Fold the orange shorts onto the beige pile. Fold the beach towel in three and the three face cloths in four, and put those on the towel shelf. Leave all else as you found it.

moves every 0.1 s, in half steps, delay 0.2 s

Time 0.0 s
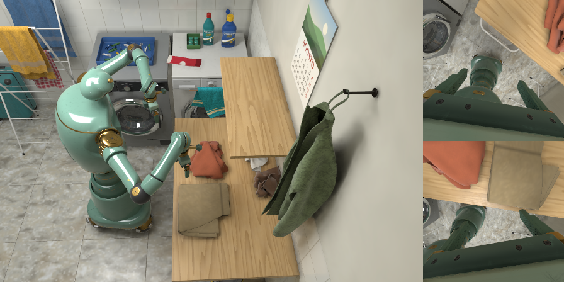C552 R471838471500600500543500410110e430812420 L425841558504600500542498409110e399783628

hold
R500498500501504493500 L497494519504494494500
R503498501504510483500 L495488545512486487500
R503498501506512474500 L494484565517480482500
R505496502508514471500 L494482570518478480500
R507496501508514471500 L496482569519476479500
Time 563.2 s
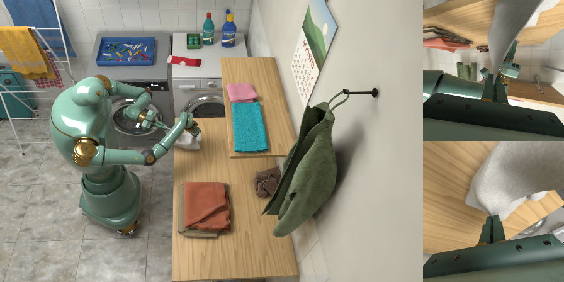C552 R488879555521594525423501564003e426847492 L446849548593526474532479592003e403868628

R516456487505514496500 L502482499493498499500
R510470494 L500490500
R504488498502504499500 L500496500
hold
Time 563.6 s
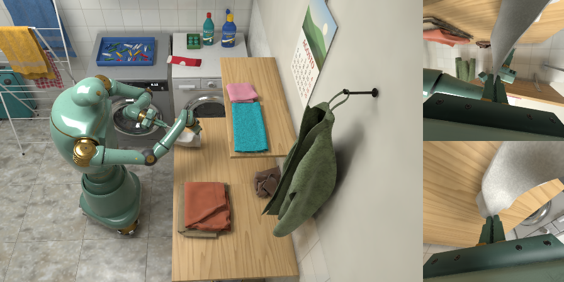C552 R491870553526593526428500570003e427845490 L447846548593524474531482593003e404868627

hold
hold
hold
R507476497501506497500 L500488500497500497500
R517452493503512497500 L503476501491500495500
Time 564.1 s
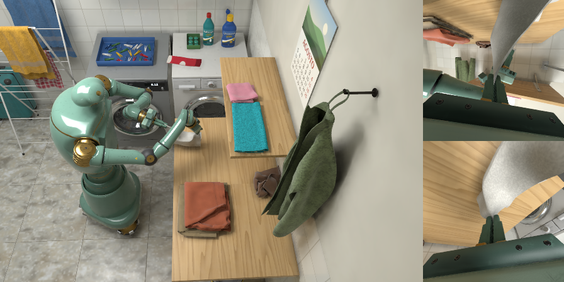C552 R491870553526593527429500570003e427844490 L447846548593524474531482593003e404868627

R521442493503514497500 L504472500490498496500
R519444494503516497500 L504472500491498495500
R521444493502516495500 L504474500491498495500
R521444493502514495500 L504474500491498495500
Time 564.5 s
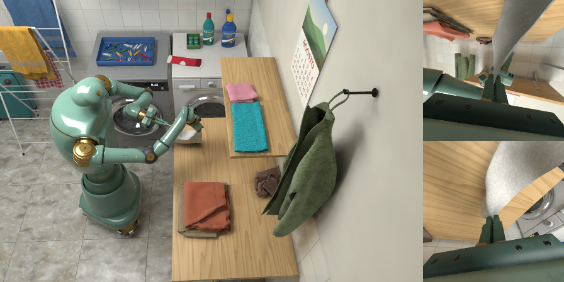C552 R495861552530592526434500576003e429837492 L448842548594520473530486594003e405867627

R521442493502514495500 L504472500491498495500
R519442494503514497500 L504470500490500496500
R516446496503514497500 L503472501491500495500
R514448498502514495500 L501474502492502497500
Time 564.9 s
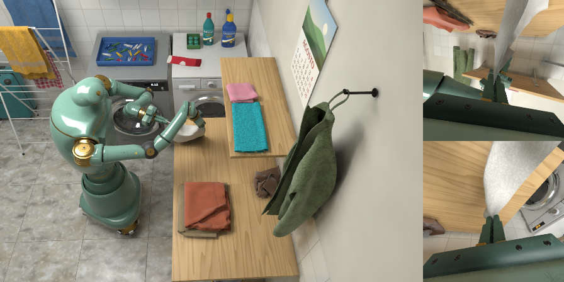C552 R499850550535590524442500581003e430831493 L449837548595515473529490595003e406866626

R511452500502514495500 L501476502492502497500
R509452501502512495500 L503476501494502496500
R509454501502512495500 L504474500494502496500
R511454500502512495500 L504474500495502498500
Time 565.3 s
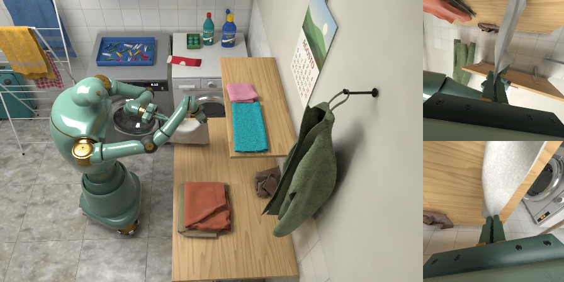C552 R502840550539589523450500587003e430822496 L450832549595511471530495595003e407864627

R511454500502512495500 L503474501493502499500
R509458501502512495500 L502476499492502497500
R504472500 L499484498
hold
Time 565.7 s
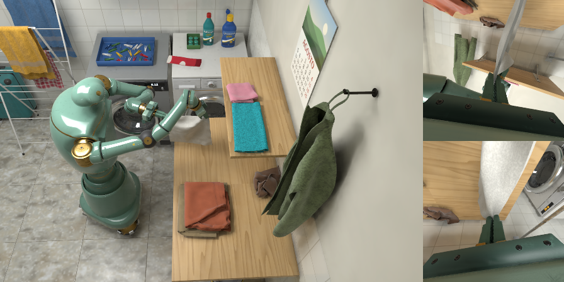C552 R505829550545587520458500591003e428813499 L451826549595507469531499595003e408862627

hold
hold
hold
hold
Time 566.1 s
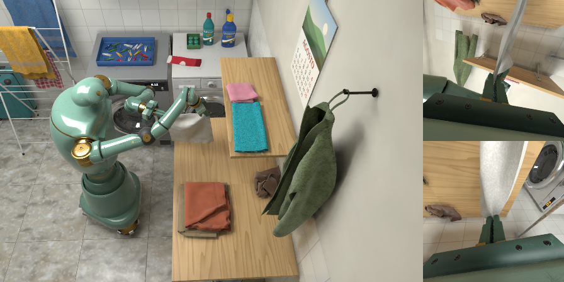C552 R505827550546587520460500592003e428812500 L451824549595506469531500595003e409862627

hold
hold
hold
hold
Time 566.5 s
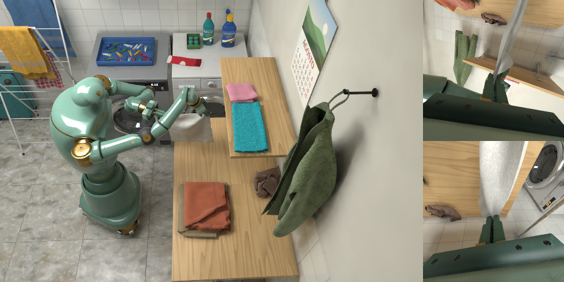C552 R505827550546587520460500592003e428812500 L451824549595506469531500595003e409862627

hold
hold
hold
hold
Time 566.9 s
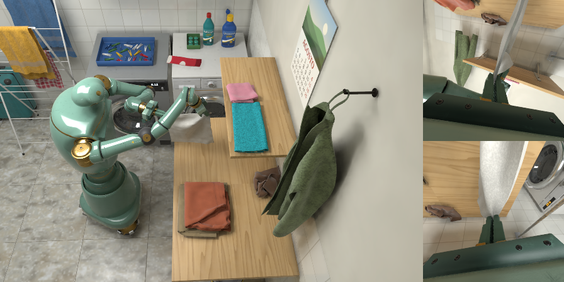C552 R505827550546587520460500592003e428812500 L451825549595506469531500595003e409862627

hold
hold
hold
hold
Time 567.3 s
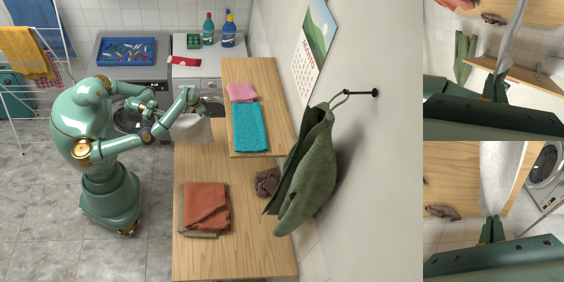C552 R505827550546587520460500592003e428812500 L451825549595506469531500595003e409862627

hold
hold
hold
R500498500500502500500
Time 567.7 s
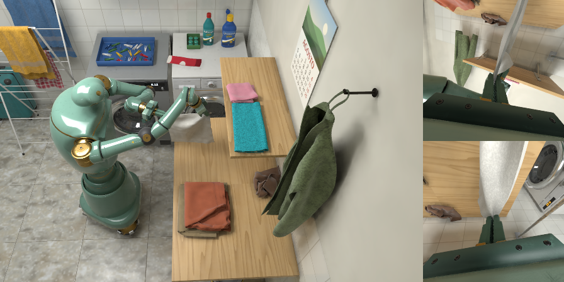C552 R505827550546587520460500592003e428812500 L451825549595506469531500595003e409862627

B499501500
B498509500
L498498501 B496521499
B494531499
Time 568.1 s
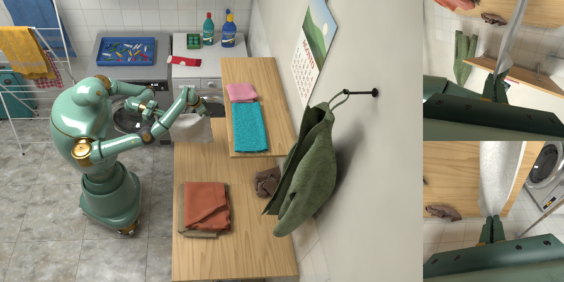C552 R505827550546587520461500592003e427811501 L451825549595506469531500595003e408862628

B493536499
B494535499
R498498496 B495527499
B497514499
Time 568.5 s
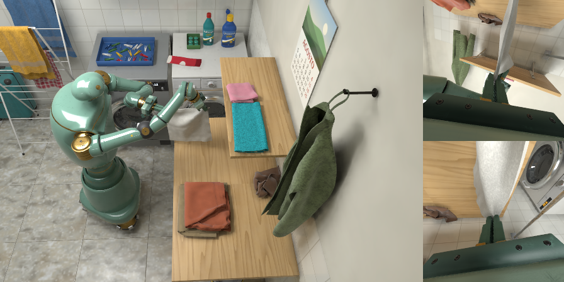C552 R503827561546587519461500592003e425811511 L448824560595506469532500595003e406862638

hold
hold
hold
hold
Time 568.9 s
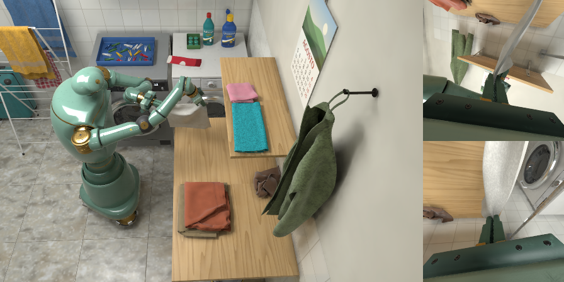C552 R501827567546587519461500592003e423811518 L446824567595506468532500595003e404862645

hold
hold
hold
hold
